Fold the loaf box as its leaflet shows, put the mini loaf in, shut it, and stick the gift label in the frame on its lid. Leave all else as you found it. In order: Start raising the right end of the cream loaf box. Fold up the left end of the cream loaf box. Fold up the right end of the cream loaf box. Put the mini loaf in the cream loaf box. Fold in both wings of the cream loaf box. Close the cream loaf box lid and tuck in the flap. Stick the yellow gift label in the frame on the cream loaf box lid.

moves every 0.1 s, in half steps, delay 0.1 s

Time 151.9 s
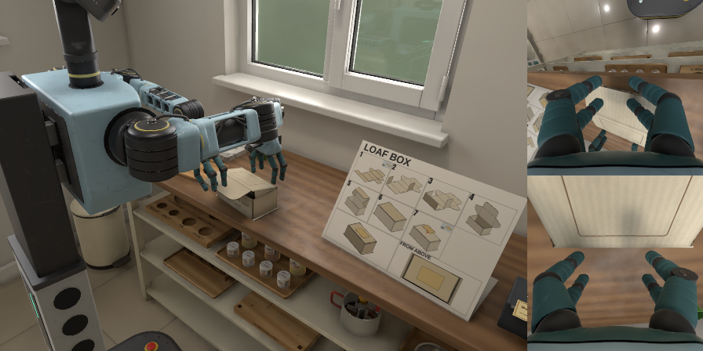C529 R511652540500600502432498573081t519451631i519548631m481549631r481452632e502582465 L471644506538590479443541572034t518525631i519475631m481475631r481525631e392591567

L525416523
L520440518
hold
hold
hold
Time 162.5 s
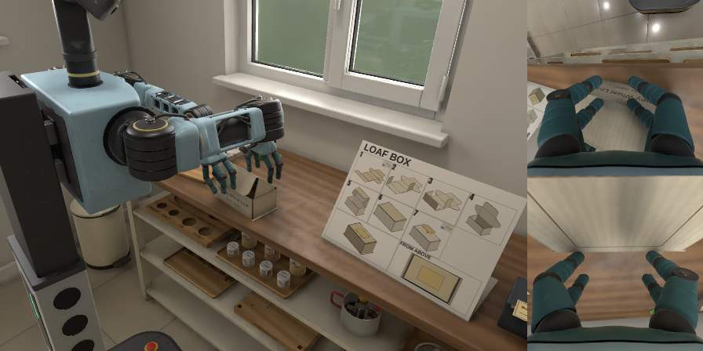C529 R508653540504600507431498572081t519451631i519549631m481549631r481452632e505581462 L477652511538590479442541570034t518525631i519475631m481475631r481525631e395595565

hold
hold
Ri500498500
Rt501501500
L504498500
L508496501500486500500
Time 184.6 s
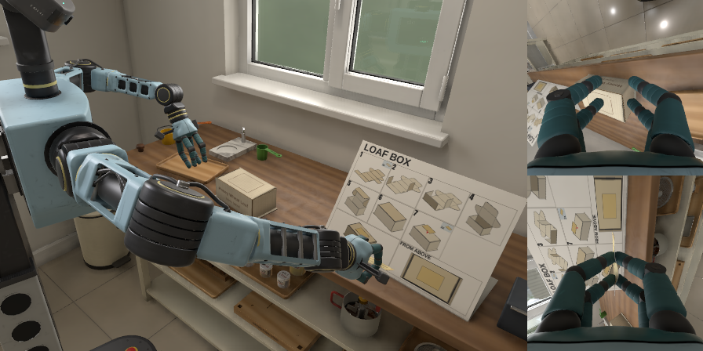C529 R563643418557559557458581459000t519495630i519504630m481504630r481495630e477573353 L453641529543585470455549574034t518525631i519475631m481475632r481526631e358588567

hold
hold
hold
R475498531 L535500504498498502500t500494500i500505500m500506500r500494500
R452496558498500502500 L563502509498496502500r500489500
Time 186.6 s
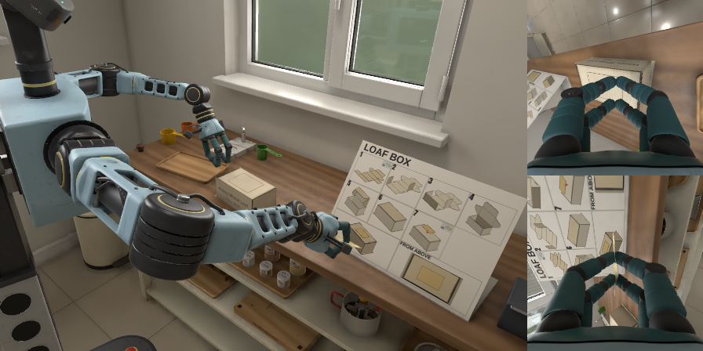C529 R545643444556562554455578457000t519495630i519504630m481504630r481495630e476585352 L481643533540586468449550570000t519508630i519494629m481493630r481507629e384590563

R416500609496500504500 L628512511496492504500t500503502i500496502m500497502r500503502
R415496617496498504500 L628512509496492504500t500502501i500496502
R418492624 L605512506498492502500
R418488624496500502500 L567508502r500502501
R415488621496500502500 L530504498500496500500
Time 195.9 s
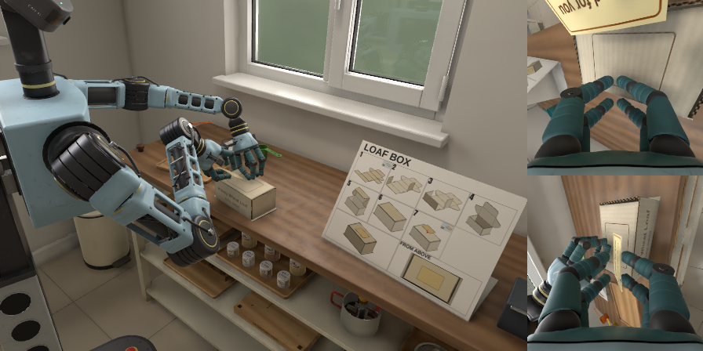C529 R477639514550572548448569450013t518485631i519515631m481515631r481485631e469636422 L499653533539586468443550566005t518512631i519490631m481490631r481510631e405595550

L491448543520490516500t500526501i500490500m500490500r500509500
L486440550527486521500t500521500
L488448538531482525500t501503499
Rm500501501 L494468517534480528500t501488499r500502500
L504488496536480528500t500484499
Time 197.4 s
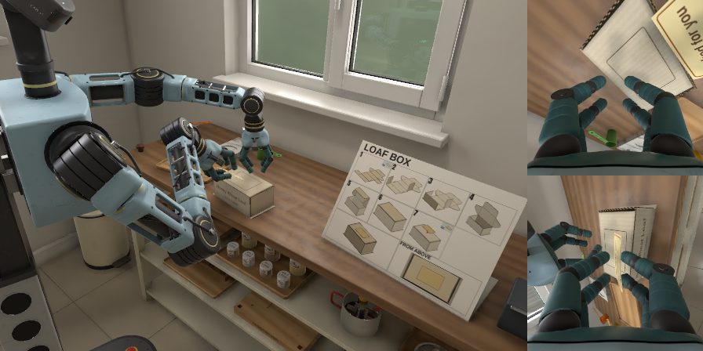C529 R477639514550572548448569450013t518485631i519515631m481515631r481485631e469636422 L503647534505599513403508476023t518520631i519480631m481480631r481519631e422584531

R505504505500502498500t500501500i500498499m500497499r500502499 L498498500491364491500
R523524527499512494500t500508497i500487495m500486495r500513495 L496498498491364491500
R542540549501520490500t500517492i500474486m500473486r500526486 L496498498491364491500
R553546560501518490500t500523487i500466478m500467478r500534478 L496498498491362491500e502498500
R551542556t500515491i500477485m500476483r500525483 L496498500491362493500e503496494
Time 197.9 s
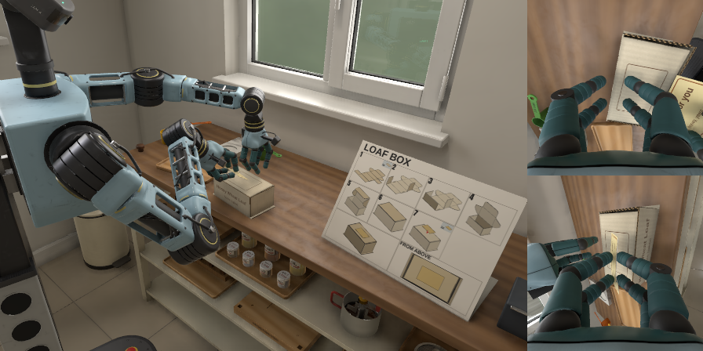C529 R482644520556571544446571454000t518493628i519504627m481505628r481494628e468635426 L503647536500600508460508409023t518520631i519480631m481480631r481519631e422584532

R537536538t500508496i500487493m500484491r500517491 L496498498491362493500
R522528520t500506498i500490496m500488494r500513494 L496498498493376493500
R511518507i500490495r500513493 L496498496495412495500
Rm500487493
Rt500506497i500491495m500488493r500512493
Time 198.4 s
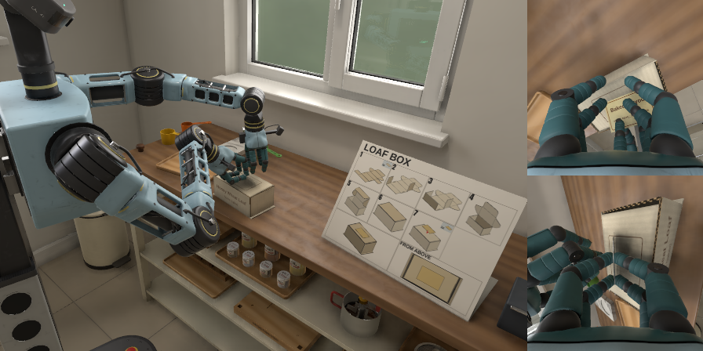C529 R488649525558570543447572455000t518493628i519504627m481505628r481494628e468635429 L502647536500600504532504405023t518520631i519480631m481480631r481519631e422583532

Rt500505498i500493497m500490495r500511495
Rt500504498i500494497m500491495r500510495
Rr500509495
Ri500495497m500492496r500509496
Rt500504498r500508496
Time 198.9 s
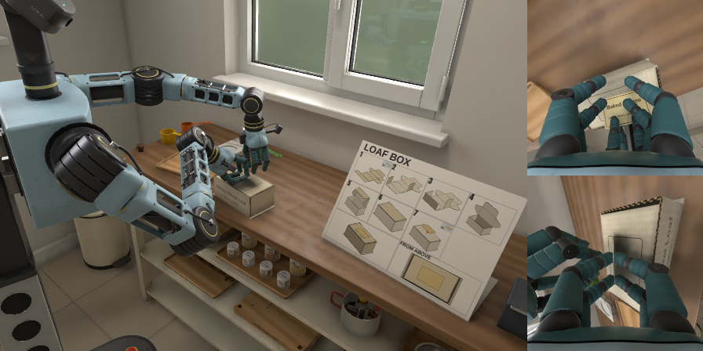C529 R488649525558570543447572455000t518492628i519505628m481506628r481494628e468635429 L502647536500600504534503406023t518520631i519480631m481480631r481519631e422583532

R496498498i500494497r500509496
Ri500493497m500491495r500510495
Rt500505498m500490495
R498498498r500511495
hold
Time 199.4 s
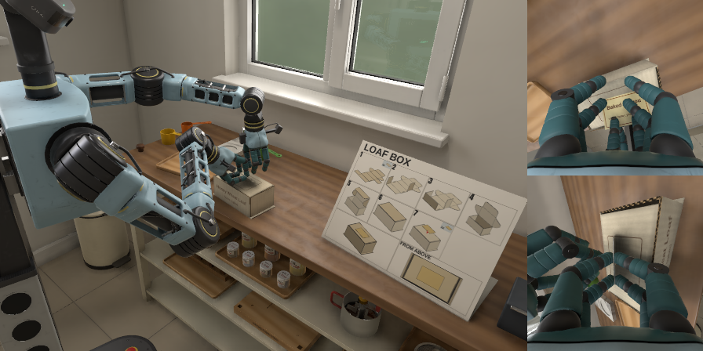C529 R487649525558570543447572455000t518492628i519505628m481506628r481494628e468635429 L502647536500600504534504406023t518520631i519480631m481480631r481519631e422583532

hold
R500506496t500504498r500510495 L498500500498458498500
R500512496m500491495 L498500500495424495500
R498512496i500494497r500509495 L498500500495424495500
hold
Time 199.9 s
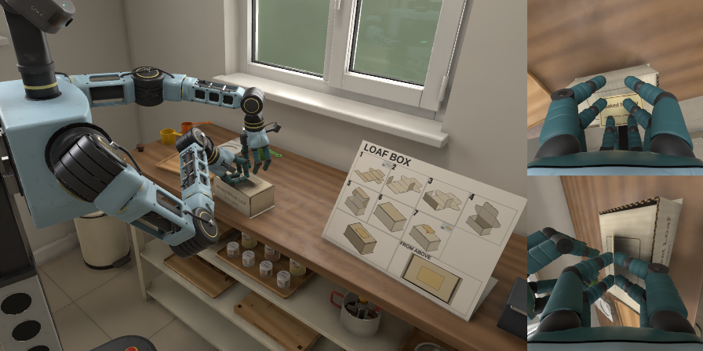C529 R487651525558570543447572455000t518492628i519505628m481506628r481494628e468635428 L502647537501600502561501421023t518520631i519480631m481480631r481519631e422584532

R498502498
Ri500493497m500490495r500510495
Rt500505498i500492496m500489495r500511494 L496498498500498500500
hold
hold
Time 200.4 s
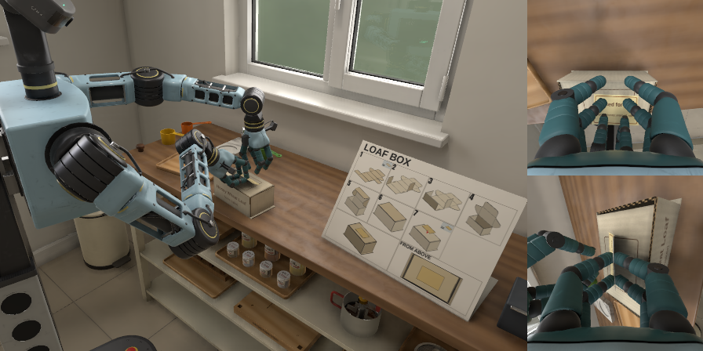C529 R487651525558570543447572455000t518492628i519505628m481506628r481494628e468635428 L502647537501600502565500424023t518520631i519480631m481480631r481519631e422584532

R500488498 L493498505
R498478498i500493497m500490495 L489498511502498498500
R493476509500494500500r500510495 L486498518
R488484518500490500500 L484498520502498498500
R490502519 L487500514
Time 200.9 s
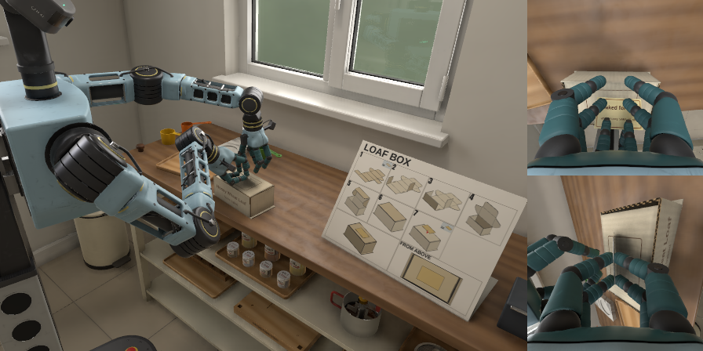C529 R487648526556570545448572453000t518492628i519505628m481506628r481494628e468634429 L500647539502600503566500425023t518520631i519480631m481480631r481519631e420583535

R493518513500494500500t500504498 L493502509
R497522506i500494497m500491495 L496506500
R498520500 L498506498
R498512498 L498506496
Ri500493497m500490495
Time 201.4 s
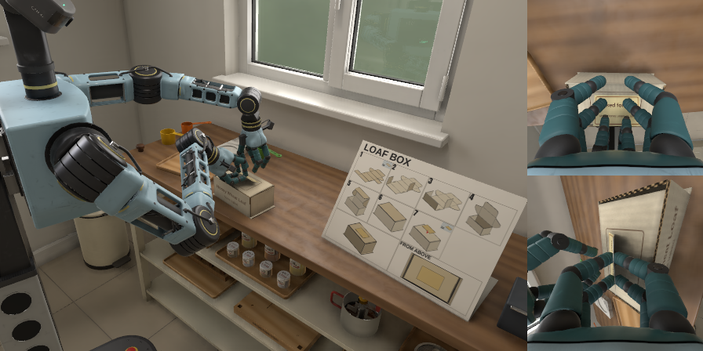C529 R486652527555570545449572452000t518492628i519505628m481506628r481494628e468635429 L500648540502600503566500425023t518520631i519480631m481480631r481519631e419584536

Rt500505498r500511495
Ri500493496m500489495r500511494
hold
hold
R496498500m500490495r500510495 L491506491t500495500i500505500m500505500r500495500
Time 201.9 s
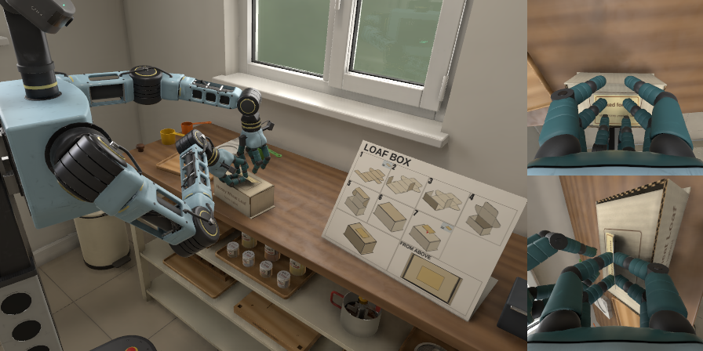C529 R486652527555570545449572452000t518492628i519504627m481506628r481494628e468635429 L500648540502600503566500425023t518520631i519480631m481480631r481519631e419584536

R496498502 L486516486498500502500e502502500
R494498503i500493497 L486524486t500495500i500505500r500495500
L491530491t500495500i500505500m500505500r500495500
L495530495t500496498i500505498m500505498r500495498
L496528498t500487495i500519492m500519492r500481492
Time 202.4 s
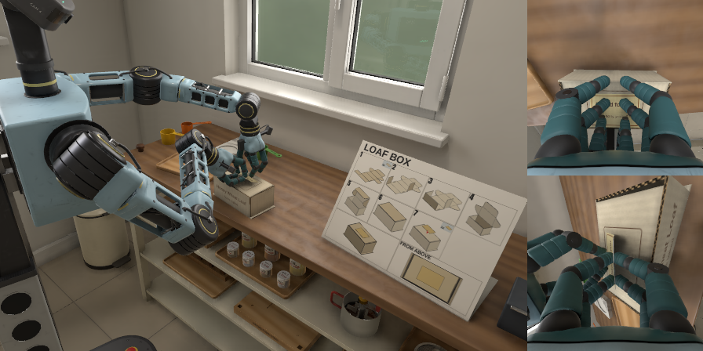C529 R486652528555570545449572452000t518492628i519505628m481506628r481494628e467634429 L498653538501600502566501425007t518512630i519488630m481488630r481512630e419585536

L498520498t500496499i500506498m500506498r500494498
Rt500504498i500493497 Lt500491496i500515493m500514493r500486493
Ri500494497 Lt500486493i500520488m500521488r500479488
L498504500t500504502i500494503m500494504r500507504
Rm500491495r500509495 L498492498m500494504r500507504
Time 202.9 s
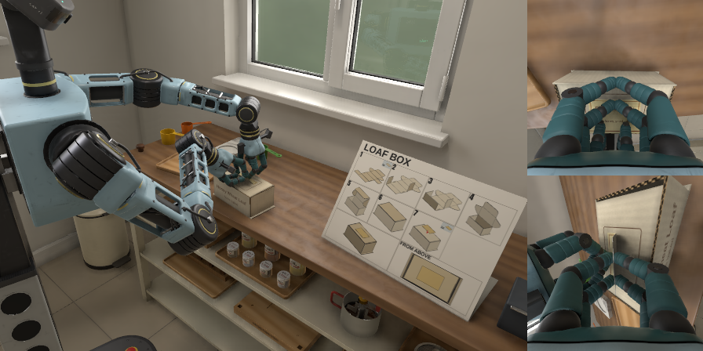C529 R486652528555570545449572452000t518492628i519505628m481506628r481494628e467634429 L498654538501600501566500425000t518507629i519495628m481494628r481505628e419586535

L498480498
L498480498m500495503
Rm500490495r500510495 Lm500496501
Rt500505498i500493496r500511494 Lm500499500
Ri500492496m500489494r500512494
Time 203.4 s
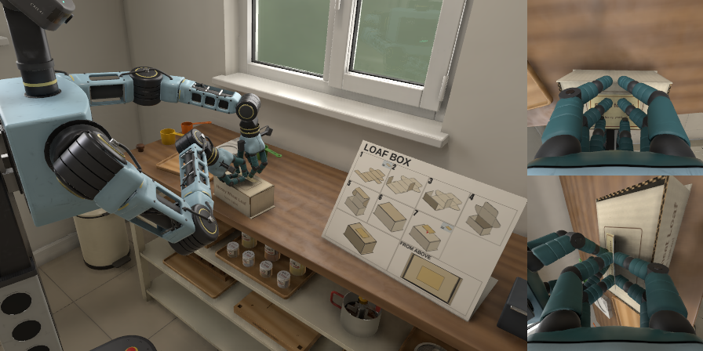C529 R486652528555570545449572452000t518492628i519505628m481506628r481494628e467634429 L498652538501600502566500425006t518511631i519489631m481488631r481512631e419585536

hold
hold
L496500496t500512500i500488500m500488500r500512500
L496502496t500516500i500484500m500484500r500516500
L496508496
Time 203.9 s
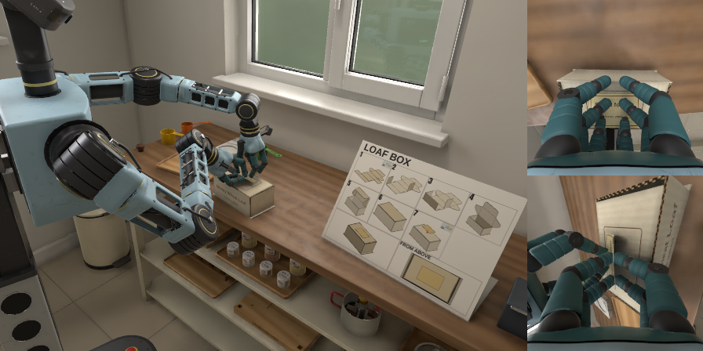C529 R486652528555570545449572452000t518492628i519504628m481506628r481494628e467634429 L498652538501600502566500425023t518520631i519481631m481481631r481519632e419585537

L496514498
L498520498t500503500
L498522498
L498518498
Ri500493496r500511494
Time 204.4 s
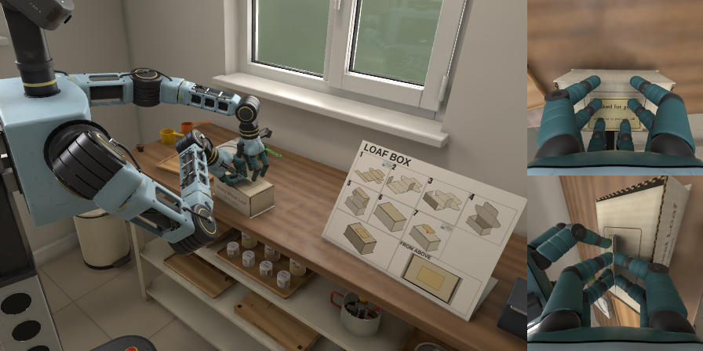C529 R486652528555570545449572452000t518492628i519505628m481506628r481494628e467633429 L498654538501600501566500425038t518527631i519473631m481473631r481527631e419586536

hold
Rt500504498i500495497m500492496r500508496 Lr500502501
R500494500t500501500i500498500m500497499r500503499
R500492500t500499500i500501500m500501500r500499500
Rt500498500i500502500m500502500r500498500
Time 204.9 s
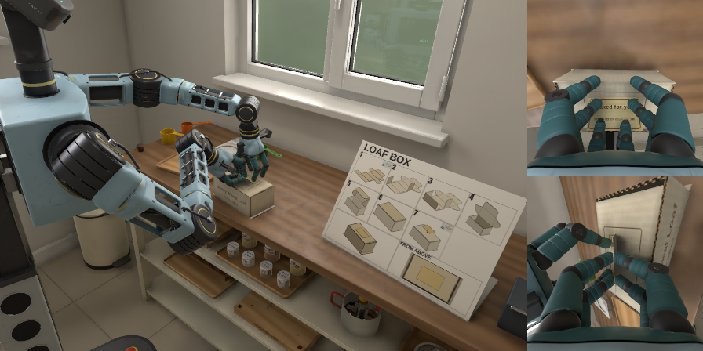C529 R486652528555570546449572452000t518492629i519506628m481507629r481494628e467633429 L498654538501600501566500425039t518528631i519473631m481473630r481527630e419586536

R500496498 Lm500499502
R495498495
R493500491 Lr500502502
R488500487m500498499 Lr500502502
R486500486t500501500m500497498
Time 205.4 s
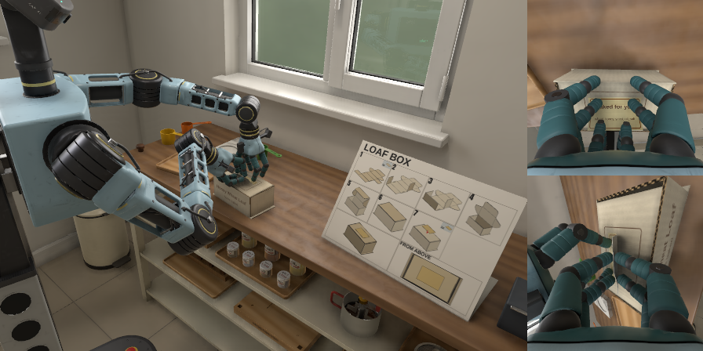C529 R485652527556570545449572453001t518490629i519507628m481512630r481492628e467634429 L498654538501600501566500425039t518528631i519473631m481473631r481527631e419586535

R488498487m500495497
Lr500503501
Rm500493496
Lm500498502
Rm500493496
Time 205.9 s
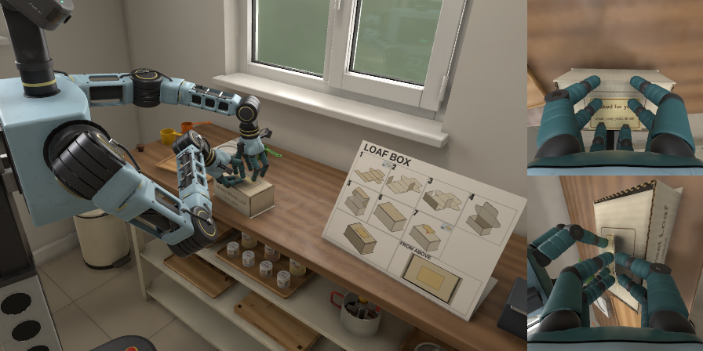C529 R484652526556569545449572453000t518491629i519507628m481510630r481492628e467634428 L498654538500600501567500425039t518528631i519473631m481473631r481527631e419586536

Rm500493495
Lr500503502
Lr500504502
hold
hold
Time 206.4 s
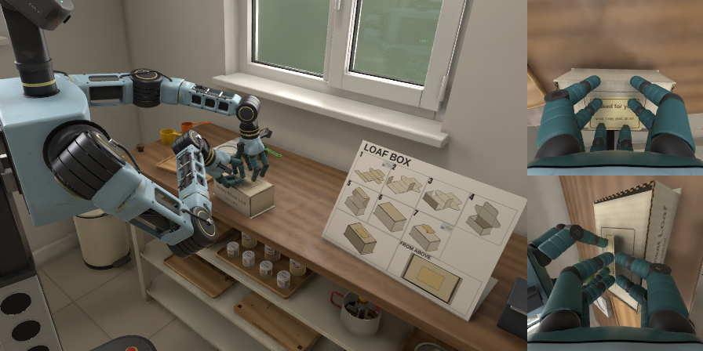C529 R484652526556570545449572453000t518491629i519507628m481508628r481492628e467634428 L498653538500600501566500425039t518528631i519473631m481473631r481527631e419586535

R498494498t500497500i500502500m500498497r500497500e498506502 Lm500497501r500504501
R500490500m500499497e498504504
R500490502i500502500m500500498
Lr500505501
hold
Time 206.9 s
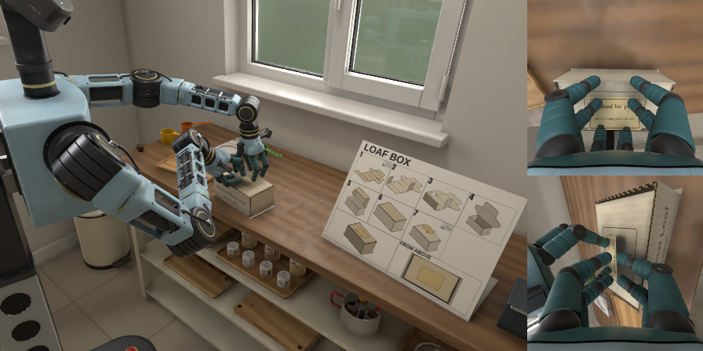C529 R484650526556570545449572453005t518488629i519509628m481509626r481489628e467635429 L498654538501600501566500425039t518528631i519473631m481473631r481527631e419586536

Rt500498501i500504501m500503502r500498501
Rt500496502i500506502m500507504r500495502
Rt500495502i500507502m500508504r500495502 Lm500496501
Rt500497501i500505502m500506503r500496502
hold
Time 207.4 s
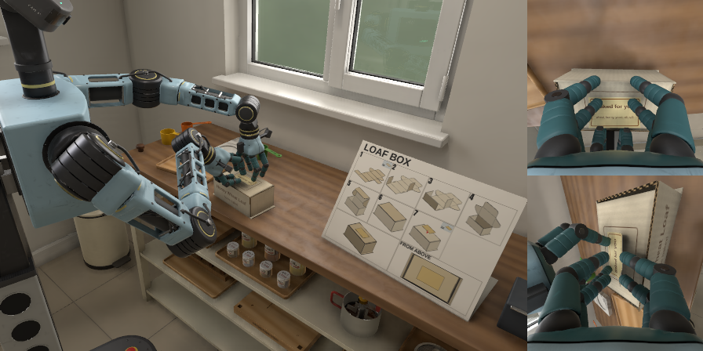C529 R484650526555570546449572453016t518484630i519516630m481515630r481485630e467635429 L498654538501600501566500425039t518528631i519473631m481473631r481527631e419586535

hold
Lm500496502
hold
R502502502 Lr500506502
Lm500495502
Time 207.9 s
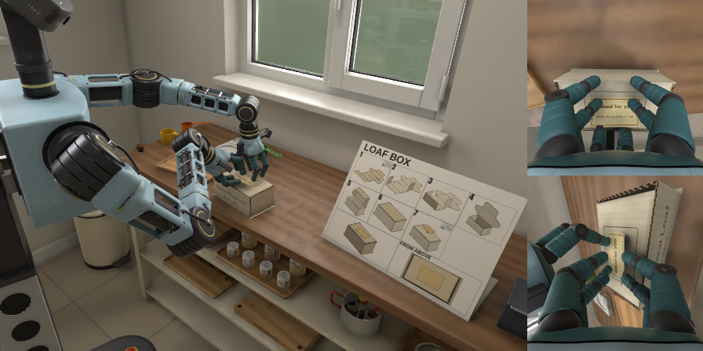C529 R484650526555570546449572453016t518484630i519516630m481516630r481484631e467635429 L498654538501600501566500425039t518528631i519473631m481473631r481527631e419586535

hold
hold
Lr500506501
hold
hold
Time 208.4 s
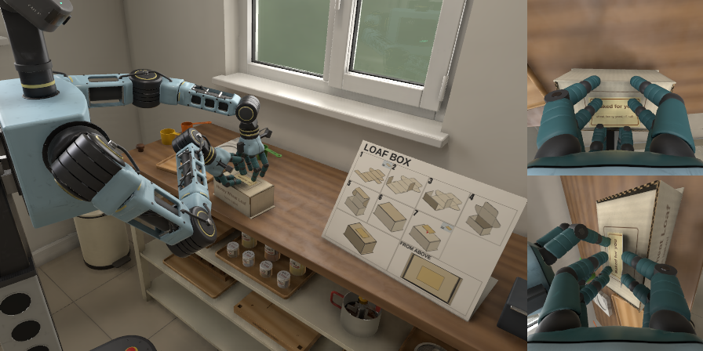C529 R484650526555570546449572453016t518484630i519516630m481516630r481484631e467635429 L498654538501600501566501425039t518528631i519473631m481473631r481527631e419586535

R495500495 Lm500494501
R491502489
R486502484
R482502482t500499500i500501500m500501500r500499500
R475500479 Lm500494502r500507502
R471494475
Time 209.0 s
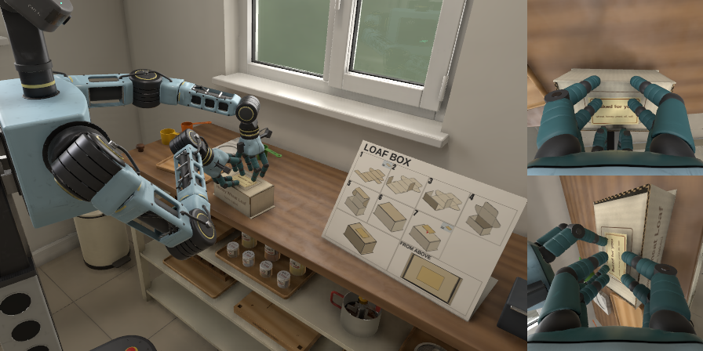C529 R481650523555570546449572453018t518483630i519517631m481517631r481483631e467636427 L498654538501600501566500425039t518528631i519473631m481473631r481527631e419586536

R460482466r500499500
R451468457
R441452446 Lm500493502
R439440443
R454448455
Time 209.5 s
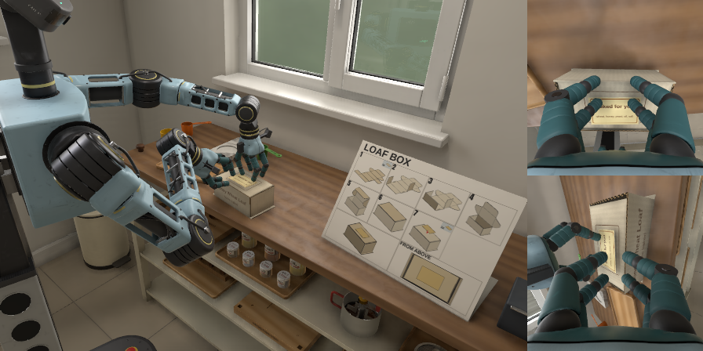C529 R473645516555569546449572453018t518483630i519517631m481517631r481482631e466638423 L498654538501600501566500425039t518528631i519473631m481473631r481527631e419586535

R473468473
hold
Lr500508502
hold
hold
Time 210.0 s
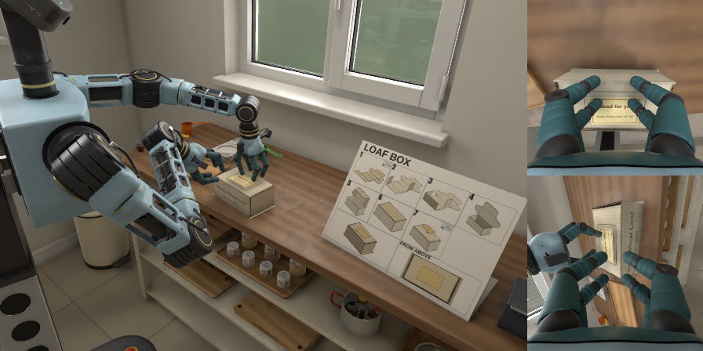C529 R468640512555570546449572453018t518483630i519517631m481517631r481482631e466638423 L498654538501600501566500425039t518528631i519473631m481473631r481527631e419587535

L500500500
L495484495500500500500t500495500i500505500m500501501r500499501
L471482475493500509500m500504500r500496500e490482517
L448484454484500516500t500495500i500505500m500506499r500493499e483482526
L446496454484500516500t500495500i500505500m500507499r500493499
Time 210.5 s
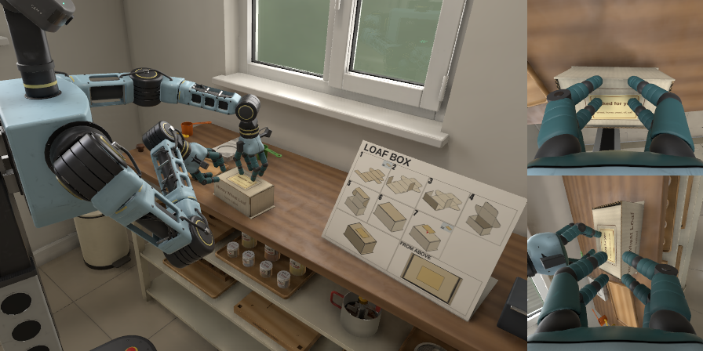C529 R469640512555570545449572452018t518483630i519517631m481517631r481482631e466638424 L494652534496600497566500425029t518522631i519477631m481476631r481524631e418584538

L462512468t500495500i500505500m500506499r500494499
L482522486t500495500i500505500m500505500r500494500
L495528495t500495500i500505500m500505500r500495500
L498522496t500495500i500505500m500505500r500495500
L498516498t500495500m500505500r500495500
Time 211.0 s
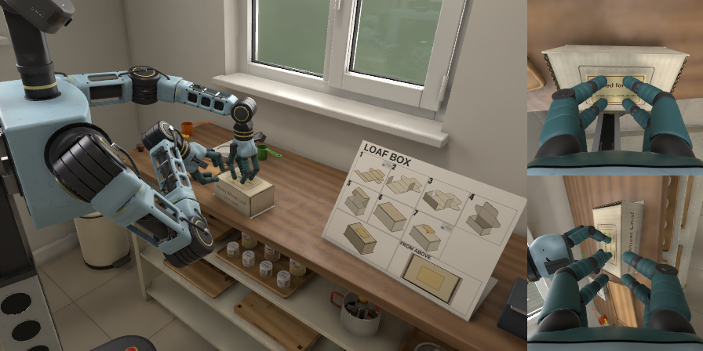C529 R468640512555570546449572453018t518483630i519517631m481517631r481482631e466638424 L491654531493600494566500425019t518517631i519482631m481482631r481517631e417585539

L498504498t500495500m500505500r500495500
L498490498t500503500i500499500m500498500r500503500
Lt500505500i500499500m500496500
L498496496t500506500
L495506495t500503500
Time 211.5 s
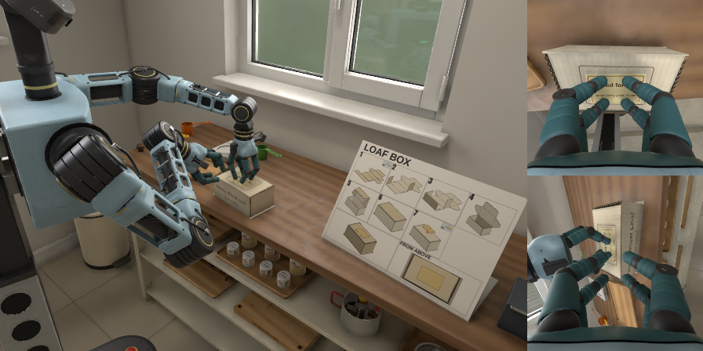C529 R469640512555570545449572452018t518483630i519517631m481517631r481482631e466638424 L491653531493600493566500425022t519519631i519481631m481482631r481518631e417585540

L495518495t500501500
Lt500499500
hold
L498500498
L498488498t500506500i500493500m500493500r500507500
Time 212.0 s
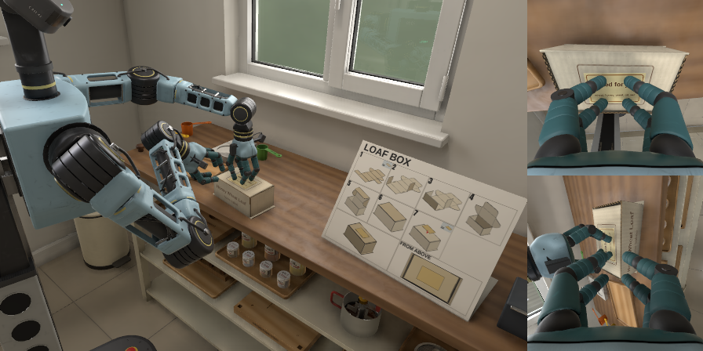C529 R468640512555570546449572453018t518483630i519517631m481517631r481482631e466638424 L491654531494600494566500425022t519519631i519481631m481481631r481519631e417585539

Lt500510500i500490500m500492500r500508500
L498494500t500511500i500490500
L496508498t500504500i500496500m500496500r500504500
L496520496
L496520496t500498500
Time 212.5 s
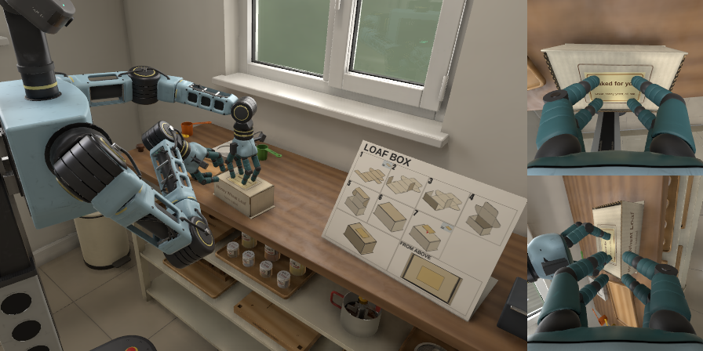C529 R468640512555570546449572453018t518483630i519517631m481517631r481482631e466638424 L491654531493600493566500425040t519528631i519472631m481474631r481526631e417586539

hold
L498500498i500502501
L498488500t500506501i500495501m500493500r500507500
Lt500509501i500492501m500491500r500509500
L498494500t500509500i500490500
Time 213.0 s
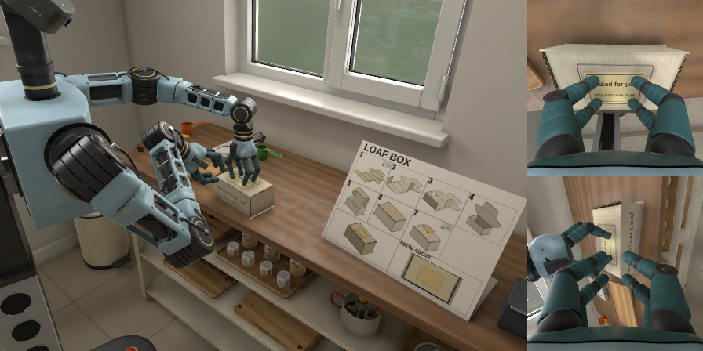C529 R469640512555570545449572452018t518483630i519517631m481517631r481482631e466638424 L491653531493600493566500425047t519532632i519469631m481469631r481531631e417585540

L498508498t500504500i500495500
L498520498
L498520498t500499500i500501500
L498514500
L498500500
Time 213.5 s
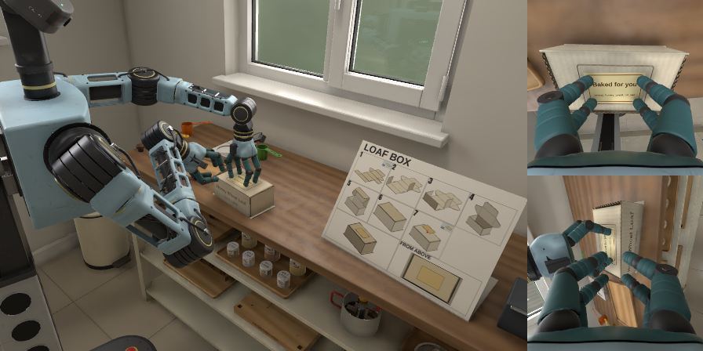C529 R468640511556570546449572453018t518483630i519517631m481517631r481482631e466638424 L491654531493600494566500425057t519536631i519463631m481465631r481535631e417586539

L498484500t500499500e504486498
Re494498497 L498468500
L500454498t500499500
L497460494
L498474496
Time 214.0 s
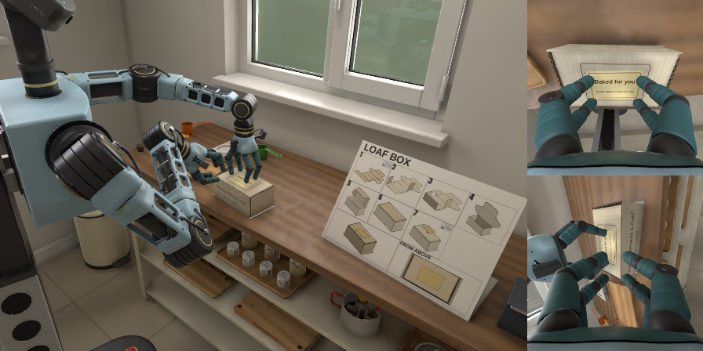C529 R469640512555570545449572452018t518483630i519517631m481517631r481482631e465638423 L491649531493600493566500425055t519536631i519465631m481465631r481535631e417583540

hold
hold
hold
hold
L513512511495500507500t500495500i500505500m500505500r500495500
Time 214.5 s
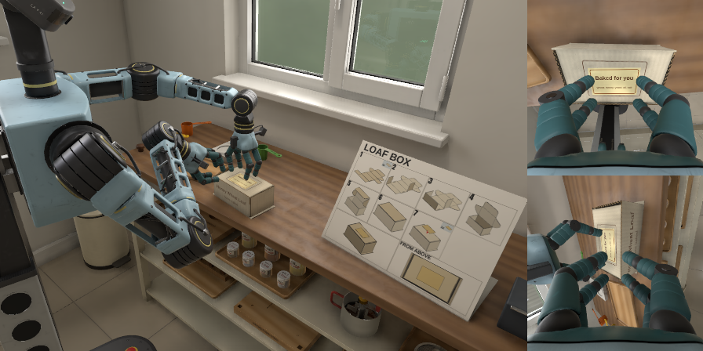C529 R469640512555570545449572452018t518483630i519517631m481517631r481482631e465638423 L491648531493599493566500425055t519536631i519465631m481465631r481535631e417582540

L525526523491500511500t500491499i500513498m500513498r500487498
L525538523491500511500t500496500i500504500m500504500r500496500
L514538514t500489497i500517496m500517496r500483496
L503534506t500502501i500497501m500497501r500503501
L498528500500500500500t500502501
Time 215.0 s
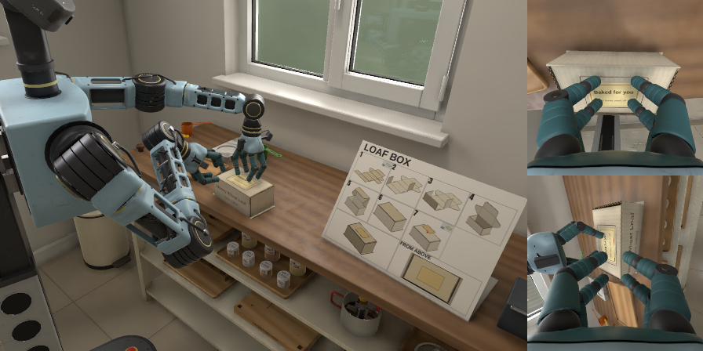C529 R469640512555570545449572453018t518483630i519517631m481517631r481482631e465638423 L495654534487599488566500425032t519525630i519477630m481476630r481524630e423588529

L496520500t500506502
L498518500t500507501i500491501
L498504500t500508502i500489502m500498500r500502500
L496492500t500498502i500501502m500506500r500493500
L496492500t500491502i500509502m500512500r500487500
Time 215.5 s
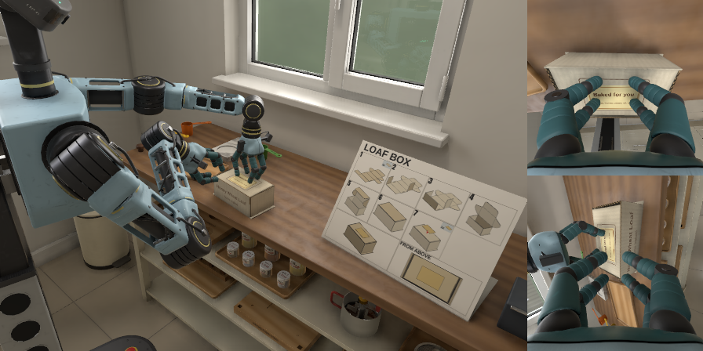C529 R469640512555570545449572452018t518483630i519517631m481517631r481482631e465638423 L495653534488599489566499425035t518526631i519474631m481472631r481528631e423589528

L496498498t500489501m500512500
L494510499t500488500i500512500m500513500r500487500
L492520499t500493499m500506499r500494499
L492522501m500506499r500495499
L490522503t500487495i500516493m500516493r500484493
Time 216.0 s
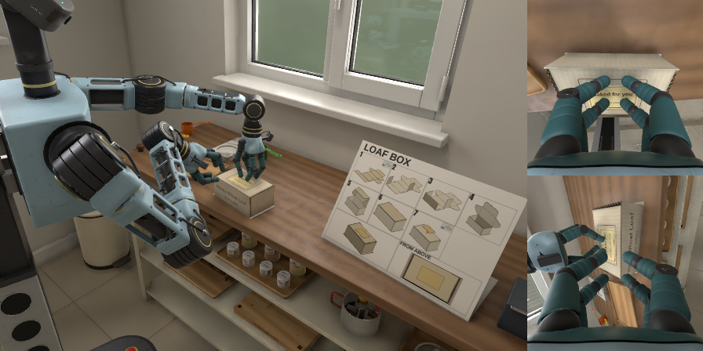C529 R468640511555570546449572453018t518483630i519517631m481517631r481482631e465638423 L495653534489599489566499425013t519516632i519486631m481485631r481514631e423589528

Lt500478490i500529484m500528485r500472485
L492520501t500475487i500533479m500530481r500470481
Lt500487494i500521488m500520489r500480489
Lt500491497i500515492m500514493r500486492
Lt500494498i500512494m500511495r500489494
Lt500495499i500510496m500508496r500491496
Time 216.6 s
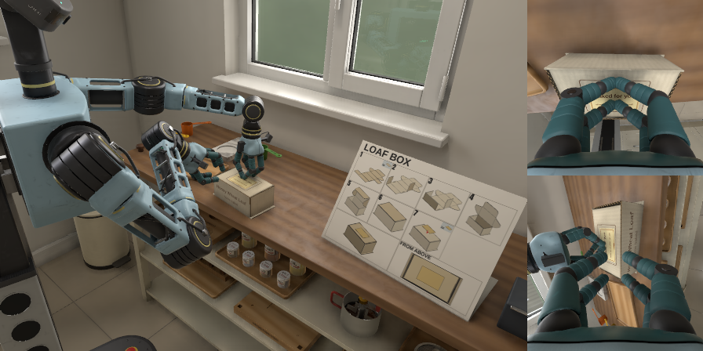C529 R468640512555570546449572453018t518483630i519517631m481517631r481482631e465638423 L495654535488599489566500425000t519506627i519495627m481494628r481505628e423589528

L494510499t500498500i500506498m500505498r500495498
L494494499t500499501i500504499m500503499r500497499
R502498498t500493500i500507500m500507500r500493500 L492472499t500500501i500503499m500502499r500498499
R512492482t500492500i500508500m500508500r500492500 L479442509500500498500t500503501i500499500m500498500r500502500
R522482465r500494500 L460416523504500496500t500507502i500493502m500493502r500507502e452440588
R528476450t500490500i500511500m500511500r500489500 L436408540507500493500t500522502i500477503m500478503r500522503
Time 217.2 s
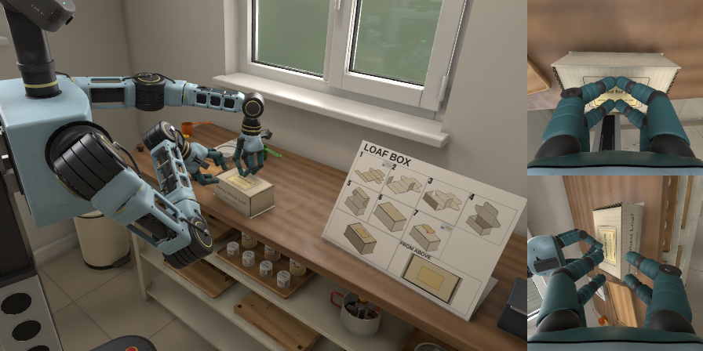C529 R471639509555570546449572452033t518475631i519524631m481524631r481476631e466638422 L492646537489599490566500425004t519511630i519491629m481490629r481510629e420585535

R532474446t500494500i500507500m500507500r500494500 L417418552509500491500t500510502i500488503m500489503r500511503
R534476446t500486500i500514500m500514500r500485500 L406430559507500491500t500516500i500481501m500482501r500518501
R532478448r500489500 L406440559507500493500t500518500i500480500m500480500r500520500
R524486461e515502470 L428458543504500496500t500517500m500482500
L456474523e459484529
